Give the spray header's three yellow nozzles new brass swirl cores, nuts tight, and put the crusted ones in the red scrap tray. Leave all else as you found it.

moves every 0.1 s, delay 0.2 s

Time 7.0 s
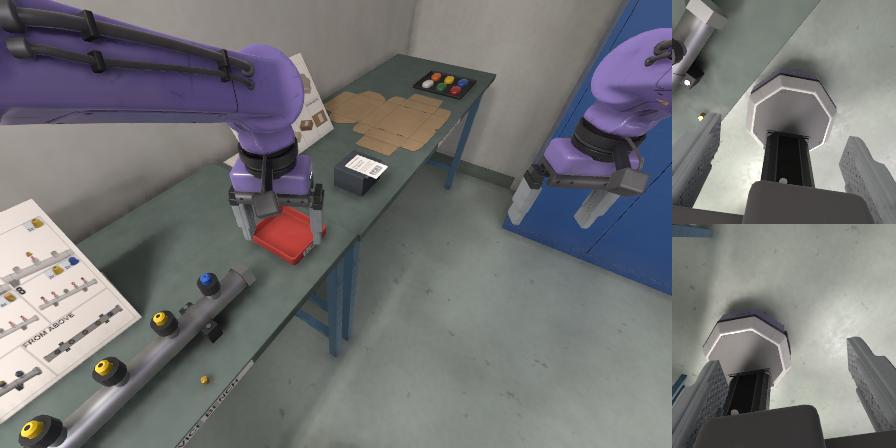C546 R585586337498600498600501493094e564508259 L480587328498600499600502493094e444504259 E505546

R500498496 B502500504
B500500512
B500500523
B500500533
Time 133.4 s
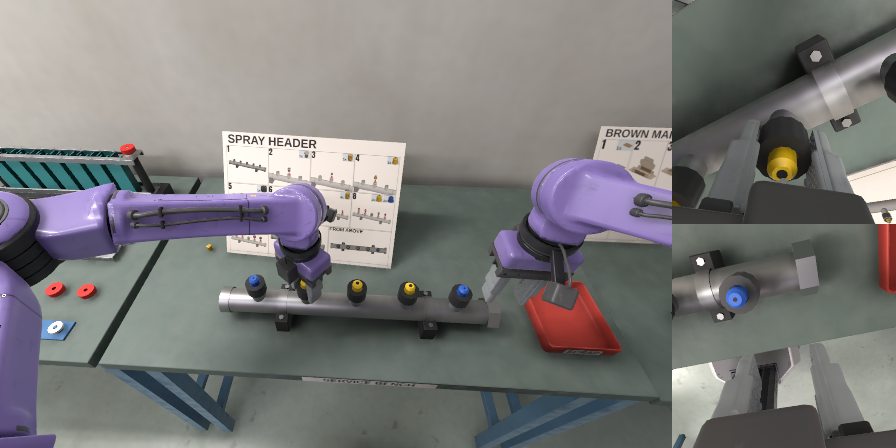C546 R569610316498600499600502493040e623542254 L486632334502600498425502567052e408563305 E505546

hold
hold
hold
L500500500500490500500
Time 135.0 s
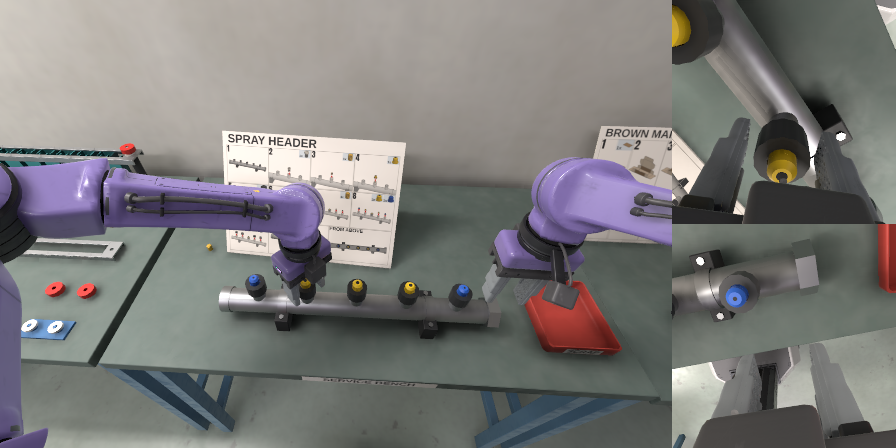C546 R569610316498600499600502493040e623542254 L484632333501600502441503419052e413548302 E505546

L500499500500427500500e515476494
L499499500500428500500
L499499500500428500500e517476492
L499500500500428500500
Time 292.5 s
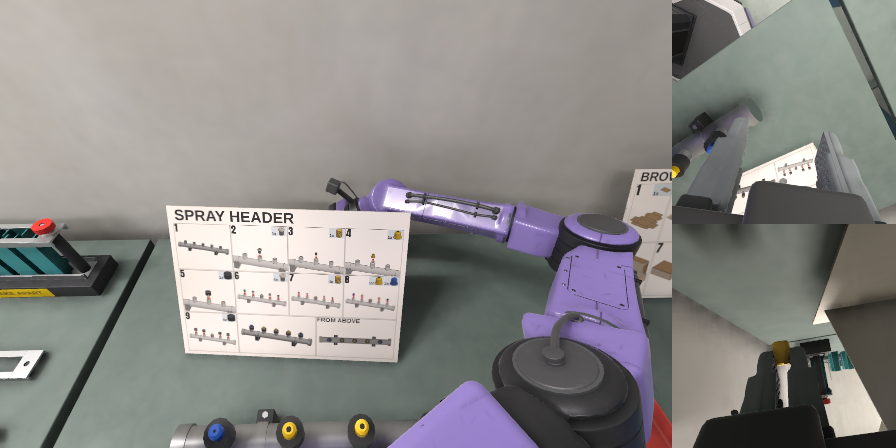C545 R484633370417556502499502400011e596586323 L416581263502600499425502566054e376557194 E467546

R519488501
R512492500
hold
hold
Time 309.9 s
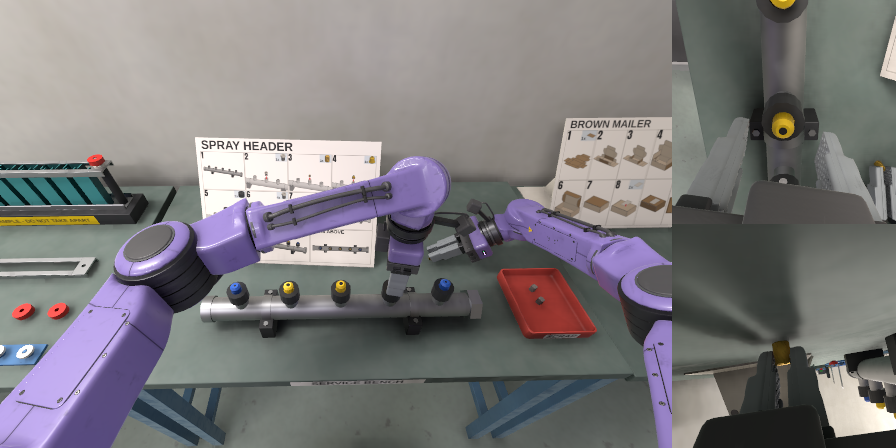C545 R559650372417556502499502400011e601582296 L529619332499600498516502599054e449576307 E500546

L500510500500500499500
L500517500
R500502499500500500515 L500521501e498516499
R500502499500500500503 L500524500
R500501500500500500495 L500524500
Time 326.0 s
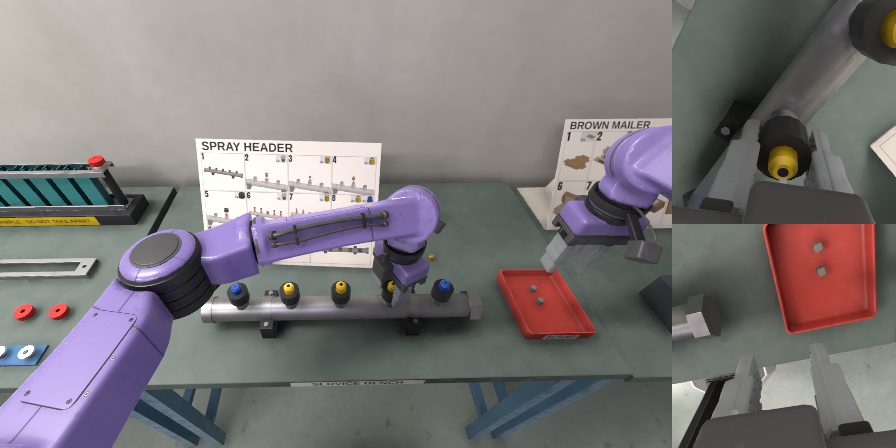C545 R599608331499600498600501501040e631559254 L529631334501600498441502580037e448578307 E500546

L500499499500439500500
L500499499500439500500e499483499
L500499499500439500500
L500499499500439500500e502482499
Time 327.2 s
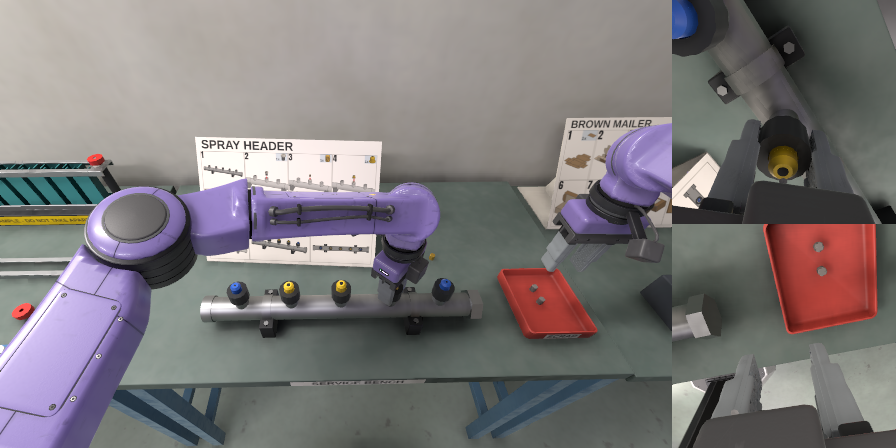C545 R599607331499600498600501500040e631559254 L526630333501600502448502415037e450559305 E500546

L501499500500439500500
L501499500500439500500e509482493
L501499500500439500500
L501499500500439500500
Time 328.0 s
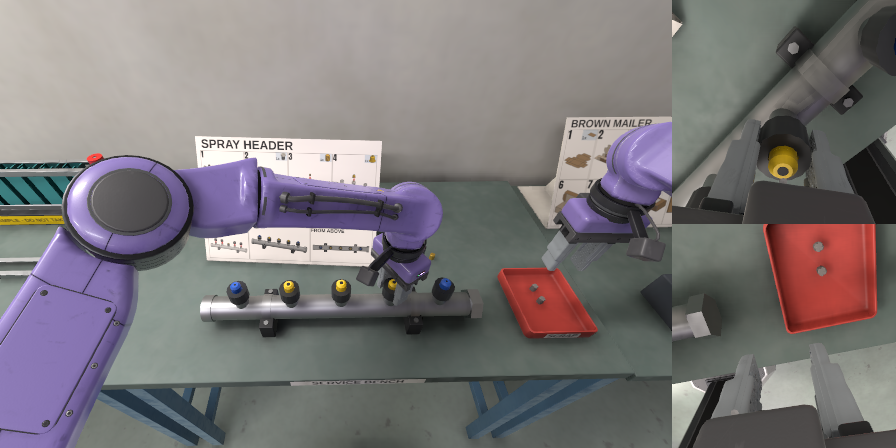C545 R599607331499600498600501501040e631558254 L527630331498600502574502433037e455547301 E500546

L501500500500439500500
L501500500500440500500
L501500501500448500500
L501500501500458500500e509491492
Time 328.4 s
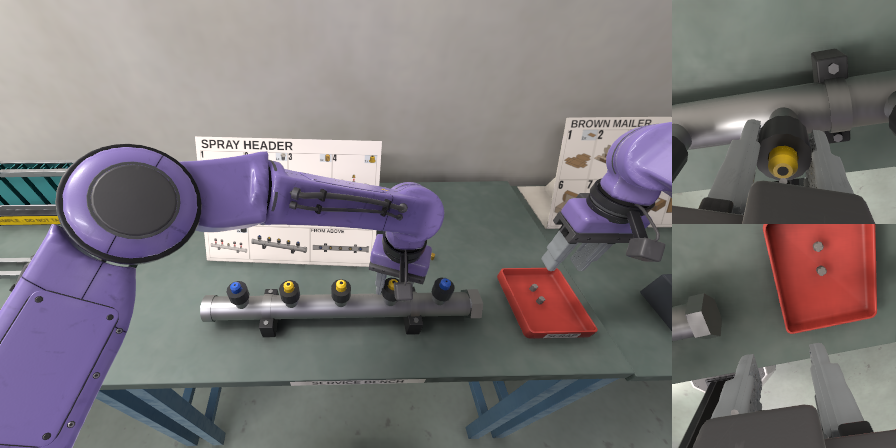C545 R599607331499600498600501501040e631559254 L528630330498600500600502492037e459542297 E500546

L500500501500473500500
hold
hold
hold
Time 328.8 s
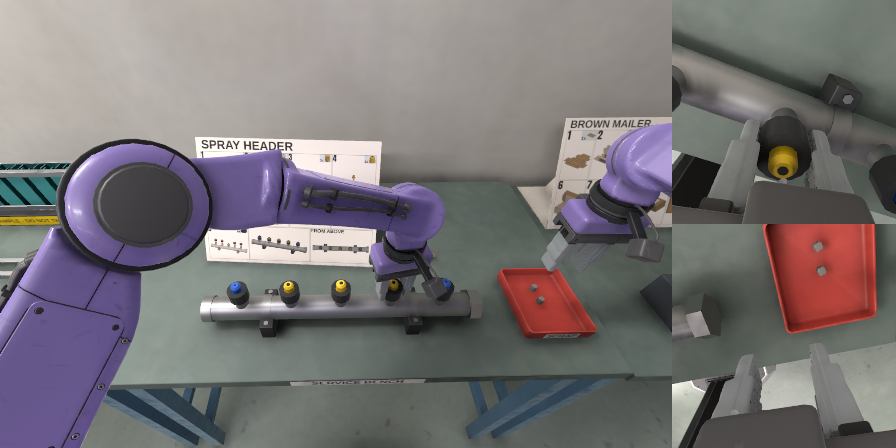C545 R599607331499600498600501501040e631559255 L528630331498600499596502527037e462540295 E500546

hold
hold
L500500500500501500515
hold
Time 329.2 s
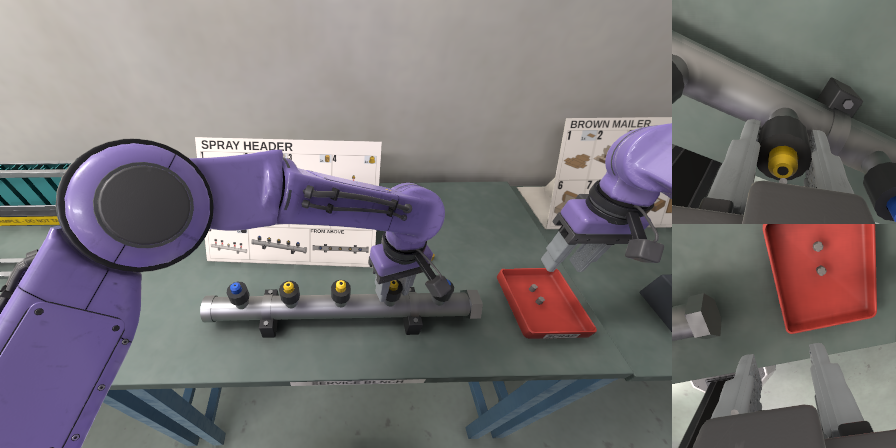C545 R599607331498600498600502501040e631559254 L528630331498600499595502530042e462540295 E500546

L500500500
hold
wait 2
L500500500500510500500
L500500500500522500500
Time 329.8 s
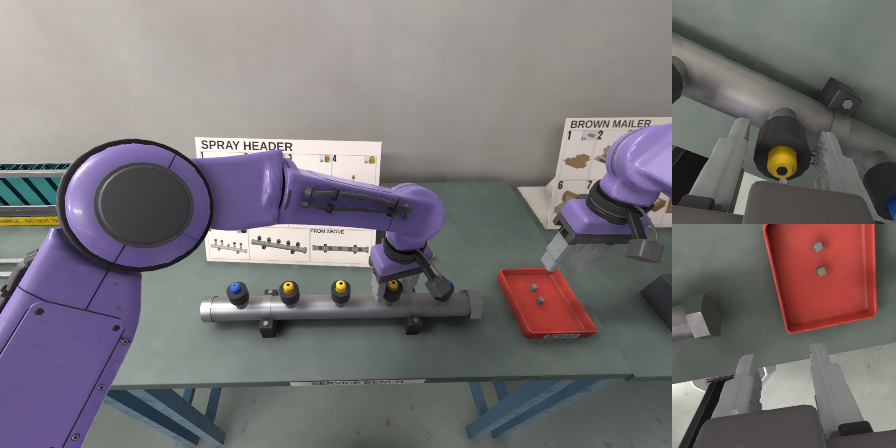C545 R599607331498600498600502501040e630559254 L528630331498600499595502530052e462540295 E500546

L500500500500540500500
L500499500500554500500e486515512
L500500500500564500500
L500500500500568500500
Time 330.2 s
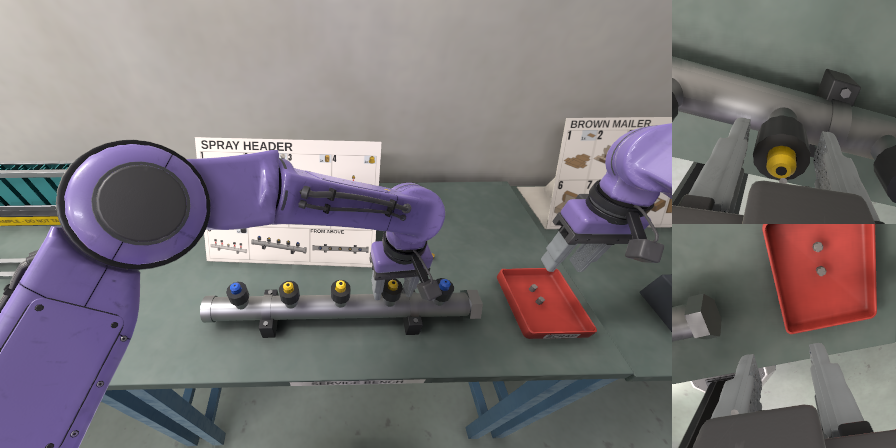C545 R599607331498600498600502501040e630559254 L528630330498600500599502488052e460542297 E500546

L499500500500570500500e485521514
L499500500500570500500
L500500500500570500500
L500500500500570500500e489523511
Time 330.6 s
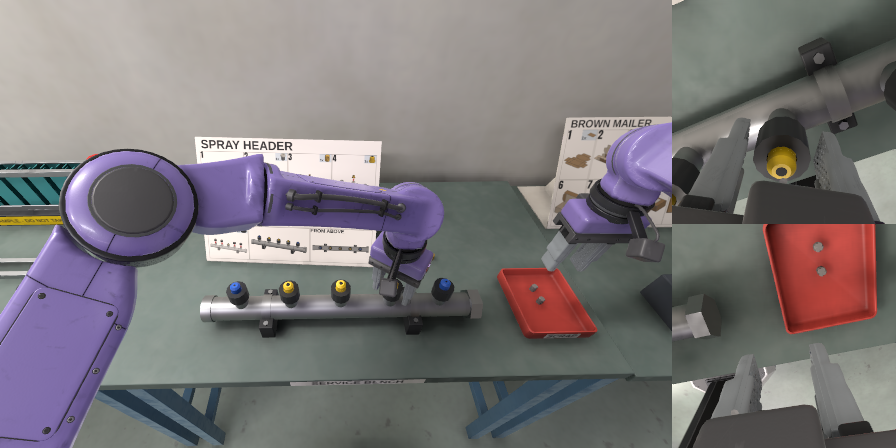C545 R599607331498600498600502501040e630559254 L526630331498600502565502424052e455548301 E500546

L500500500500570500500
L500500500500570500500e490525509
L500500500500570500500
L500500500500570500500e492524507
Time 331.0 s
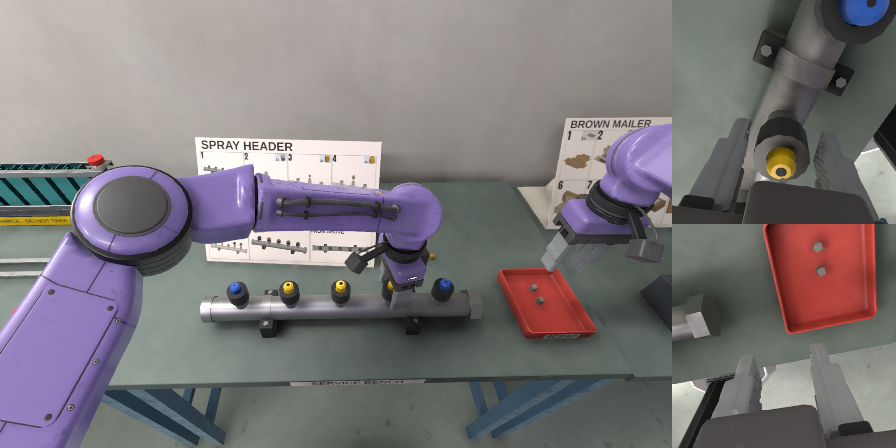C545 R599607331498600498600502501040e630559254 L526630332500600502496502400052e451555304 E500546

L499500500500571500500
L499500500500571500500e494524506
L499501500500571500500
L500500500500570500500e495524503
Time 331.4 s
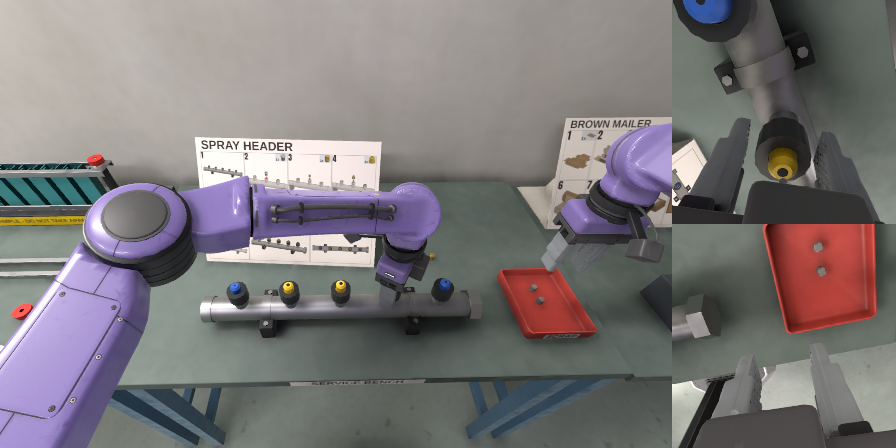C545 R599608331498600498600502501040e630559254 L526631333501600501428502430052e449562306 E500546

L500500501501570500500
L500500501501570500500e497523502
L500500500500570500500
L500500500500570500500e498523502
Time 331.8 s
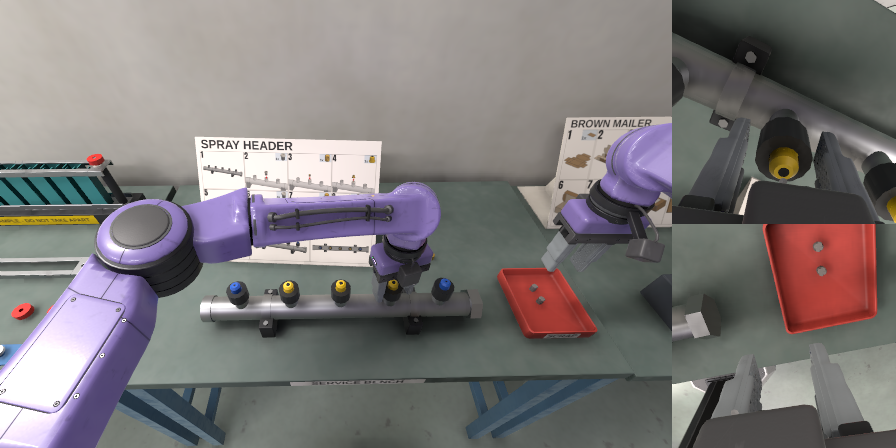C545 R599607331498600498600502500040e630559254 L527630334502600501401502489052e448568307 E500546

L500500500500571500500
L500500500500571500500e500522500
L499500500500571500500
L499500500500569500500e500521499
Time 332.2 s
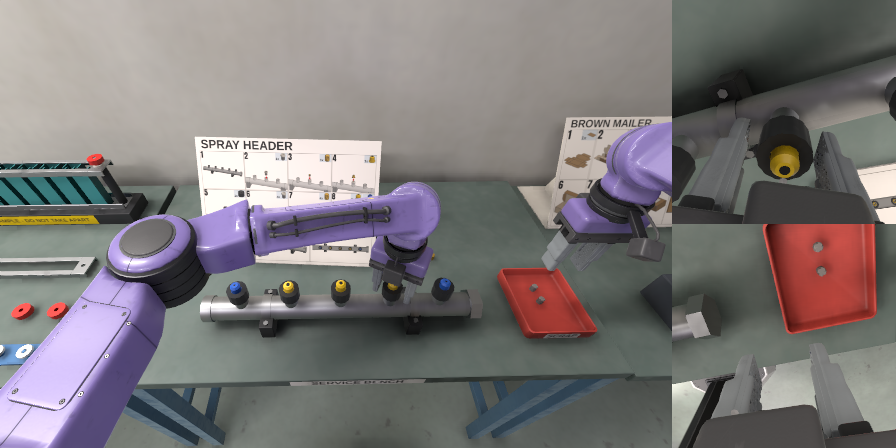C545 R599607331498600498600502501040e630558254 L529630334502600499426502567052e448575307 E500546

L500500500500560500500
L500500500500548500500
L500500500500531500500
hold
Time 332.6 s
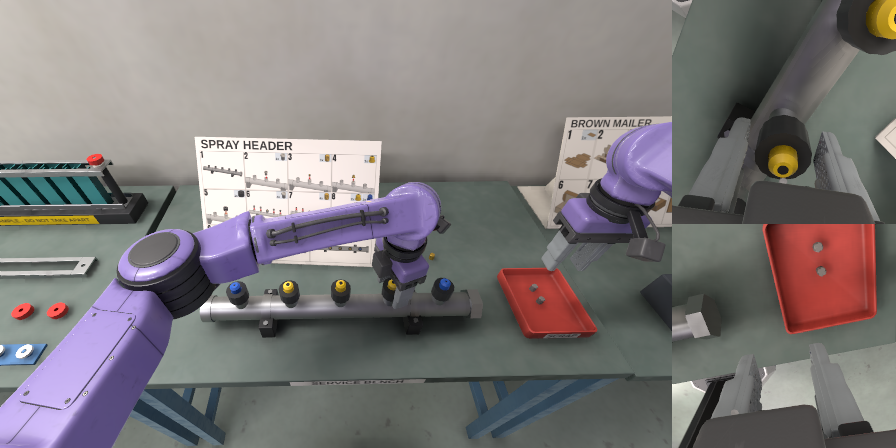C545 R599607331498600498600502501040e630559254 L529630333501600498475502597052e448581307 E500546

L500500500
hold
hold
hold
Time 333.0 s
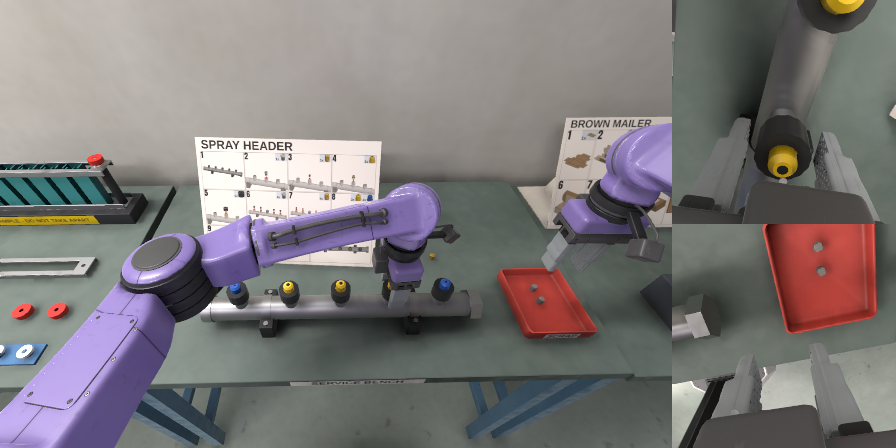C545 R599607331498600498600502501040e630559254 L529630333500600498489502599052e448582307 E500546

L500500500500500500460
L500500500500500500460
L500500500500500500460
L500500500500500500490
L500500500500500500490
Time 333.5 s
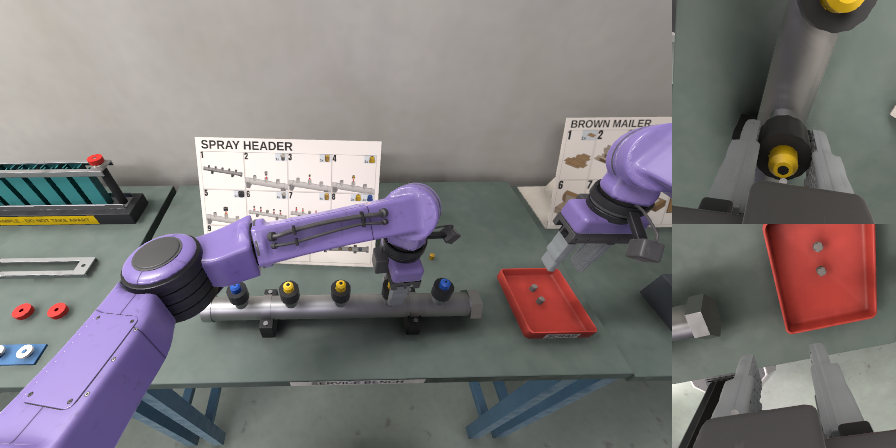C545 R599607331498600498600502501040e630559254 L530630333500600498489502599037e448582307 E500546

L500500500500500500490
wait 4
L500500500500491500500e500501500
L500499500500480500500
L500499500500465500500
L499499500500453500500e498487501
L499499500500445500500
L499499499500441500500e498484501
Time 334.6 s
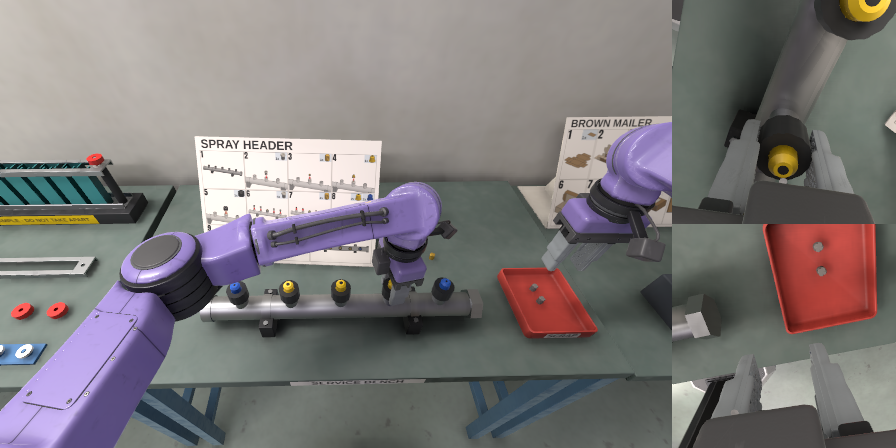C545 R599607331498600498600502501040e630558254 L529630333501600498467502594037e448579307 E500546

L500499499500439500500
L500499499500439500500e500483500
L500499499500439500500
L500499499500439500500e500482499
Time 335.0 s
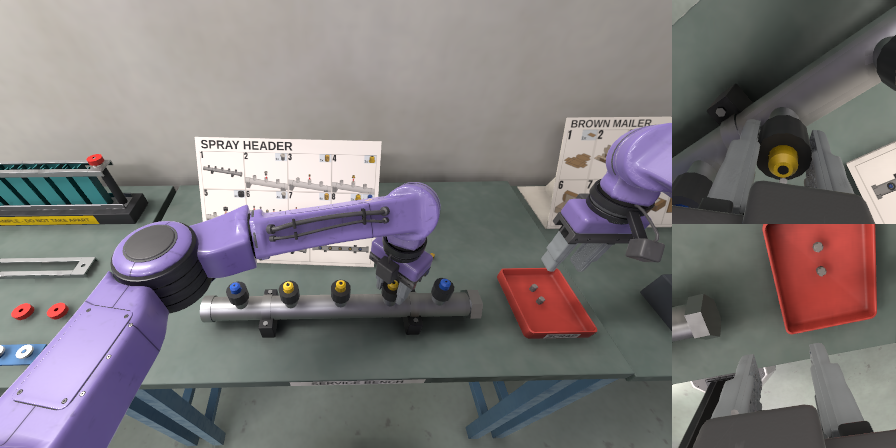C545 R599607331498600498600502501040e630558254 L528630334502600499414502550037e448574307 E500546

L500499499500439500500
L500499499500439500500e502482499
L500499499500439500500
L500500499500439500500
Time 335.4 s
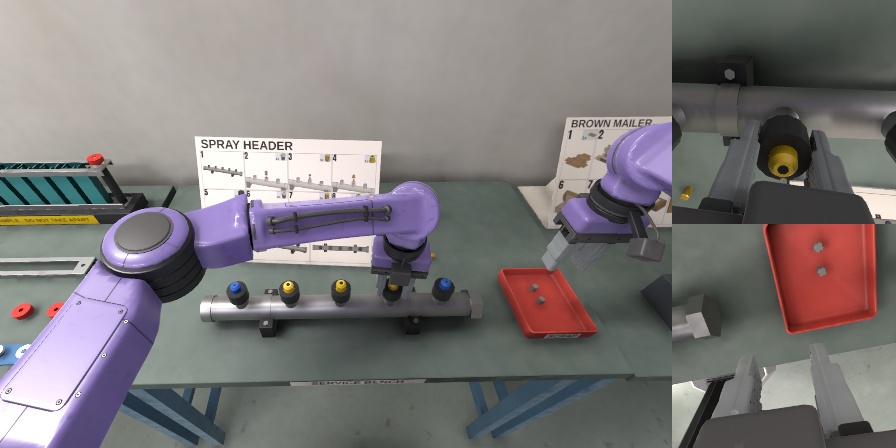C545 R599607331499600498600501501040e630559254 L527630334502600500401502488037e448568307 E500546

L500500499500439500500e504481497
L501500499500439500500
L501499499500439500500e505483496
L501499499500439500500
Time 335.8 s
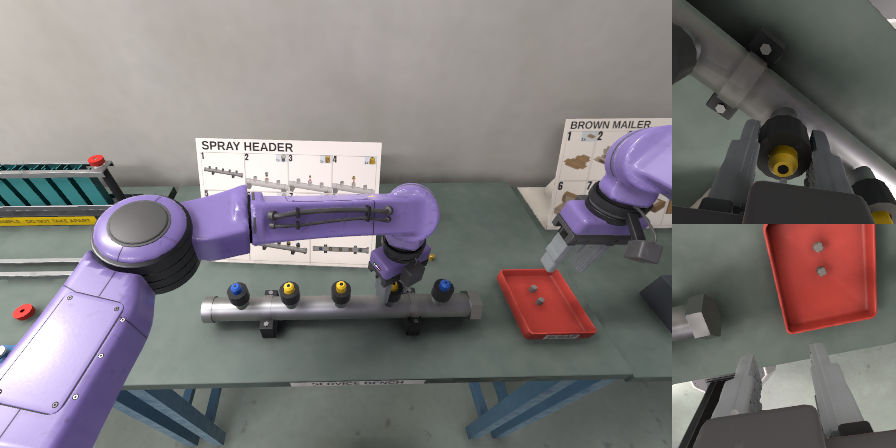C545 R599607331499600498600501501040e631559254 L526630333502600502429502430037e449563306 E500546

L501499499500439500500
L501499499500439500500e507481494
L501499500500439500500
L501499500500439500500
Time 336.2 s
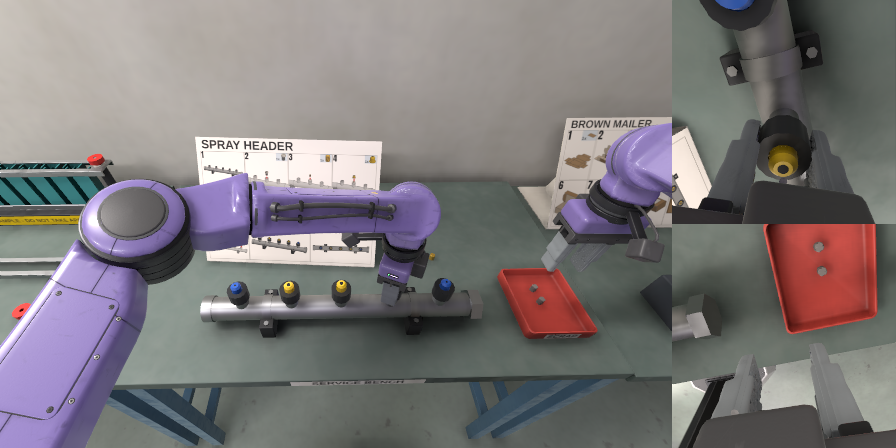C545 R599607331499600498600501501040e631559254 L526630332500600502478502403037e451556305 E500546

L501499500500439500500e510481492
L501499500500439500500
L501499500500439500500e511483492
L501499500500438500500
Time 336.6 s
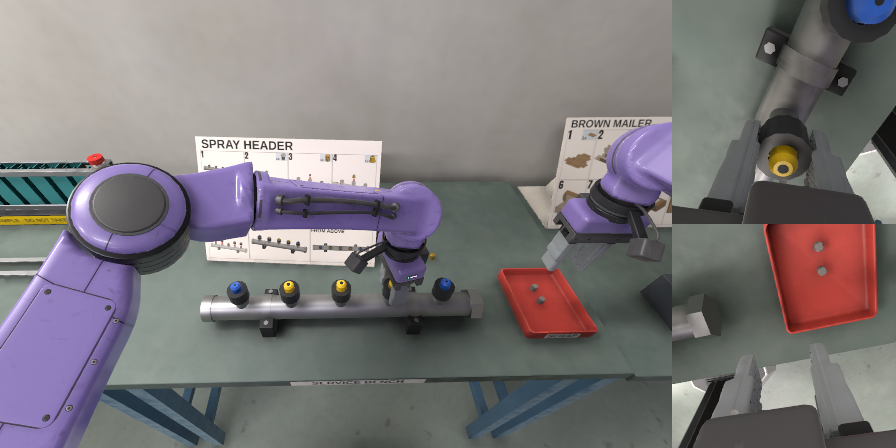C545 R599607331499600498600501501040e631559254 L526630331499600502542502409037e453550302 E500546

L501499500500438500500
L501499501500439500500e513483489
L501499501500439500500
L501499501500441500500
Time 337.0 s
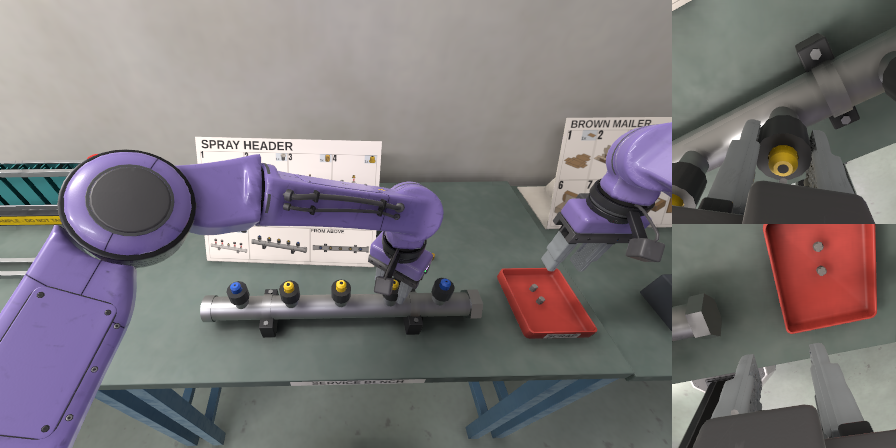C545 R599607331499600498600501501040e631559254 L527630330498600501592502461037e457544299 E500546

L501499501500448500500
L501499501500458500500e510491492
L501499501500473500500
hold
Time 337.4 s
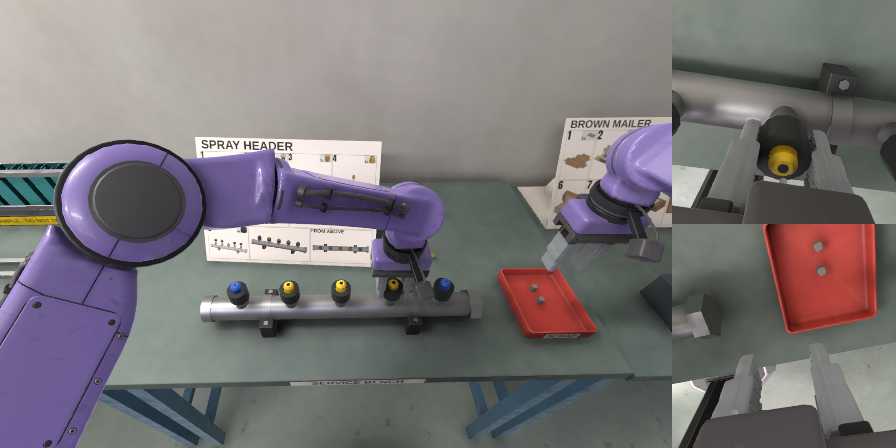C545 R599607331499600498600501501040e631559255 L528630330498600499598502517037e461540295 E500546

hold
hold
hold
hold
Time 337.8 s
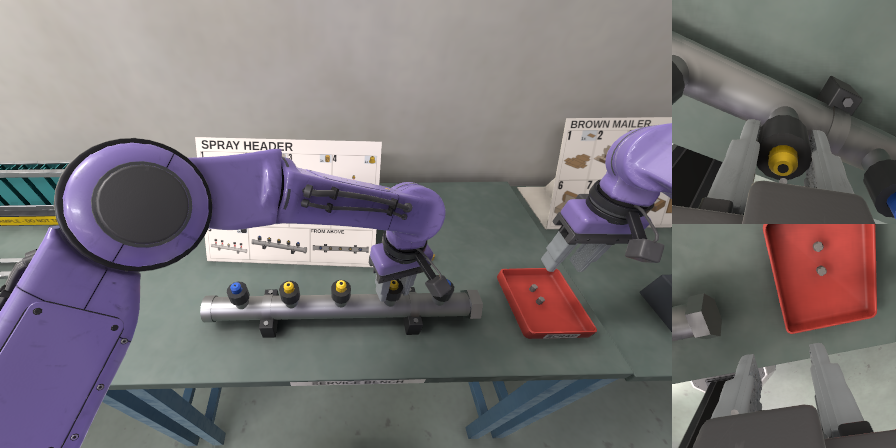C545 R599607331499600498600501501040e631559254 L529630330498600499595502530037e462540295 E500546

L500499501500500500515
hold
hold
hold
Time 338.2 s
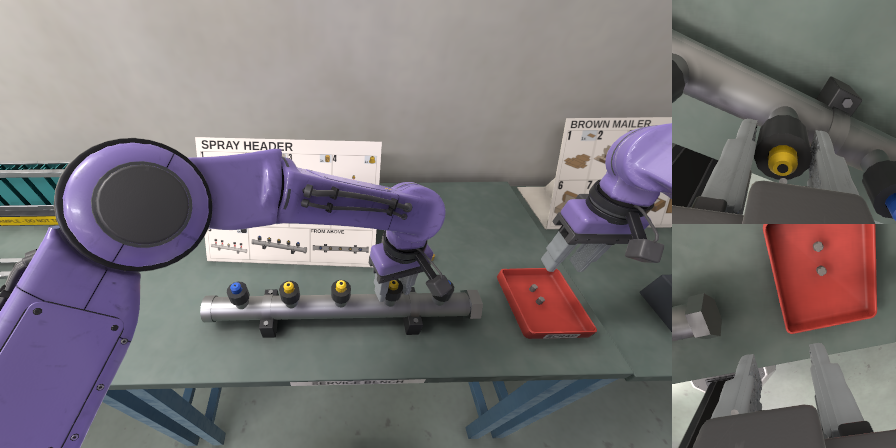C545 R599607331498600498600502501040e630559254 L529630331498600499595502530052e462540295 E500546

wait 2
L500500500500511500500
L500500500500523500500
L500500500500541500500
L500500500500554500500e487515512
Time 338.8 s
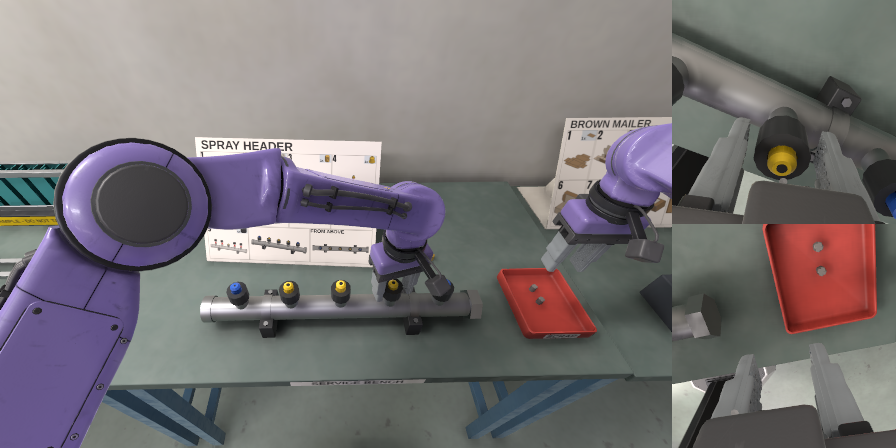C545 R599607331498600498600502501040e630559254 L528630331498600499598502518052e461540295 E500546

L500501500500564500500
L500500500500568500500
L500500500500570500500e485521514
L499500500500570500500
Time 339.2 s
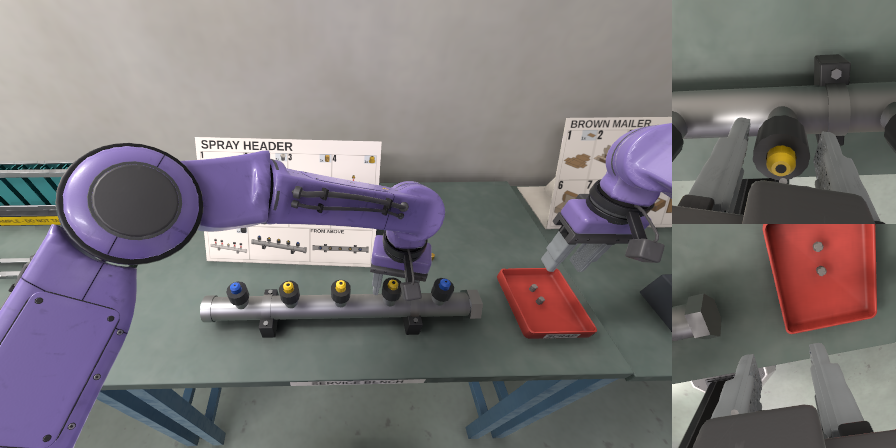C545 R599607331498600498600502501040e630559254 L527630330498600501592502462052e457545299 E500546

L500500499500570500500e486524512
L499500500500570500500
L500500500500570500500
L499500501500570500500e490523509
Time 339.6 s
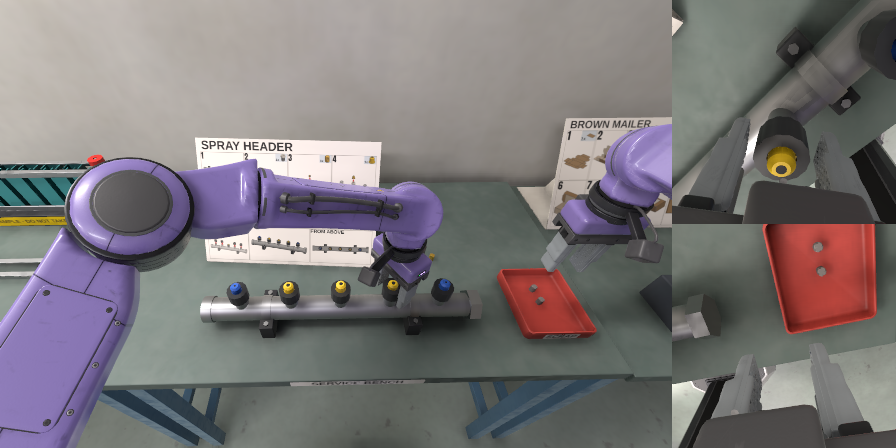C545 R599607331498600498600502501040e631559254 L526630331499600502541502409052e453552303 E500546

L500500500500570500500
L499500500500570500500e492525508
L500500500501571500500
L500500500501571500500
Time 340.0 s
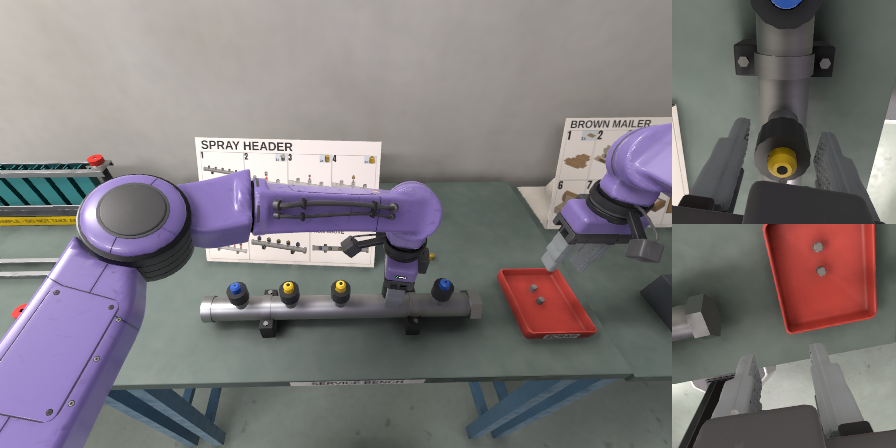C545 R599607331498600498600502501040e630559254 L526630332500600502468502405052e450559305 E500546

L500500500500571500500e495523504
L500500500500570500500
L499501500500570500500e495525503
L499501500500570500500
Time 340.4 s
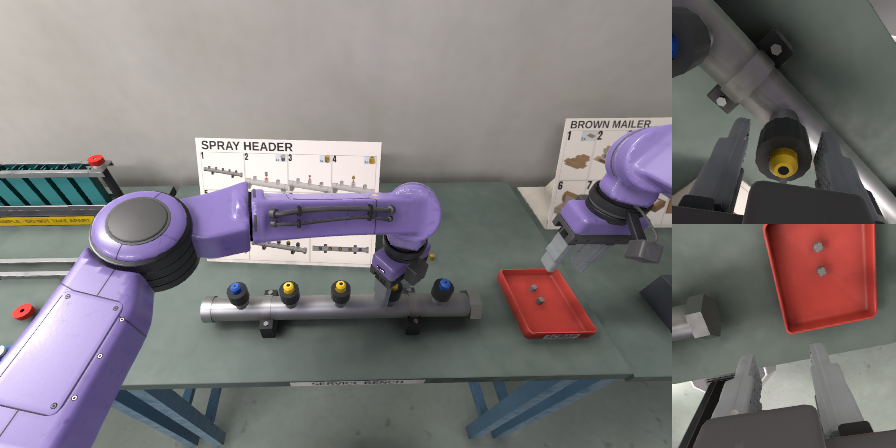C545 R599608331498600498600502501040e630559254 L527630334502600501412502453052e448566307 E500546

L500501500500570500500e498524502
L500500500500570500500
L500500500500570500500e499522501
Re500502499 L500500500500571500500
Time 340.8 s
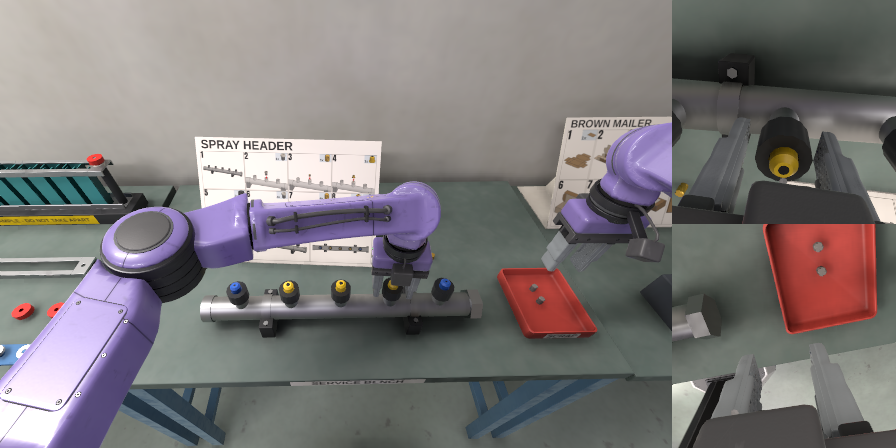C545 R599608331499600498600502501040e630559254 L528630334502600500403502526052e448573307 E500546

L500500500500571500500e500523499
L500499501500569500500
L500500500500560500500
L499501500500548500500e501515499
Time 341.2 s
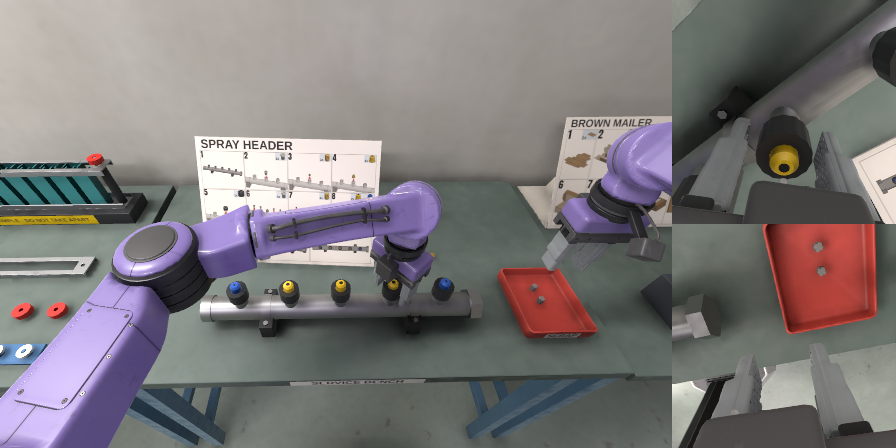C545 R599607331498600498600502501040e630558254 L529630333501600498447502585052e448579307 E500546

L500500500500531500500
hold
hold
hold
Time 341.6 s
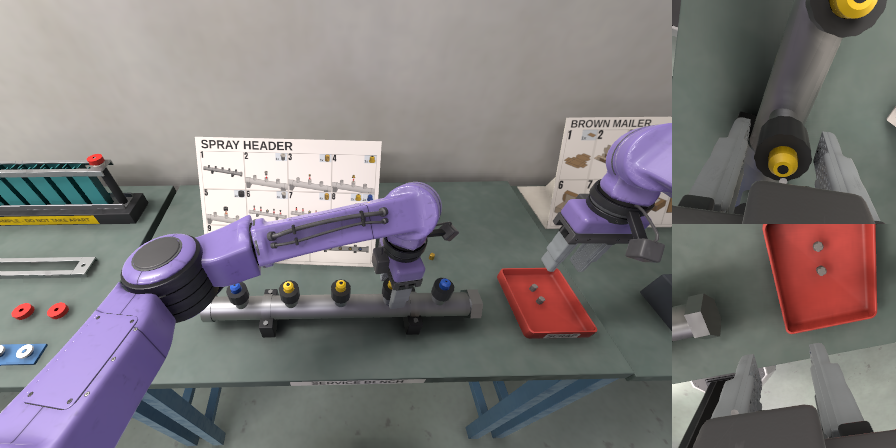C545 R599607331498600498600502501040e630558254 L529629333500600498487502599052e448582307 E500546

hold
hold
L499500500500500500460
L500500500500500500460
L499500500500500500462
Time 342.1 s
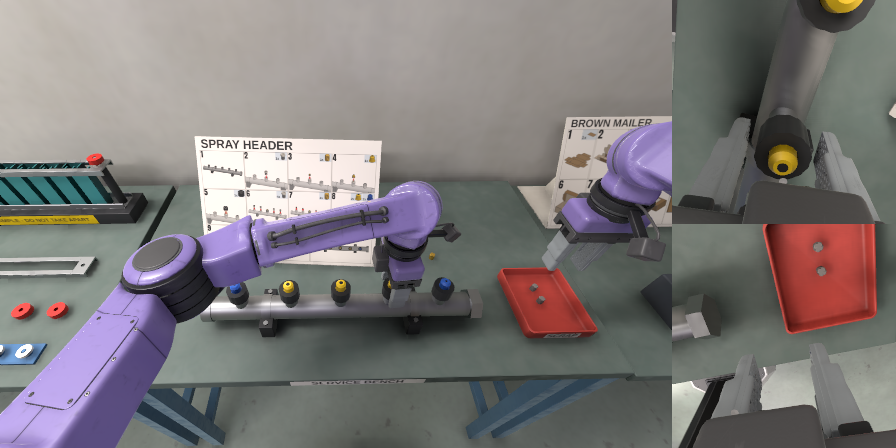C545 R599607331498600498600502501040e630558254 L529629333500600498488502599038e448582307 E500546

hold
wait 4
L499500500500491500500
L499500500500480500500
L499500500500465500500e499491501
